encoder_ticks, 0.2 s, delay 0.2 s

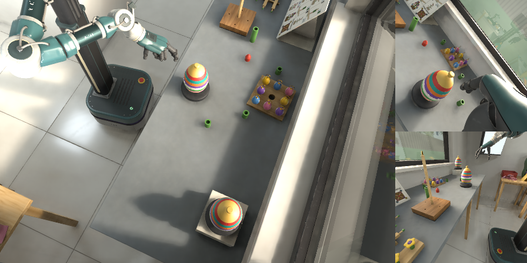R joints 49 81 -70 137 33 -57 58, 427 -233 1077, 9 -7 -99, 98 19 7, 96, tips 15 -12 123, 24 104 125, 7 106 125, -10 40 66, -22 39 59. Torso joints 867. Base. Camera 699 -900 2061, -5 37 -93, 97 23 4
2607,2974,1249,3602,2423,1394,2703,96,15,-12,123,24,104,125,7,106,125,-10,40,66,-22,39,59,867,0,0,2048

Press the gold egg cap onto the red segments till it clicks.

2603,2986,1248,3610,2424,1400,2704,96,15,-12,123,24,105,124,7,106,125,-10,40,66,-21,39,59,867,0,0,2048
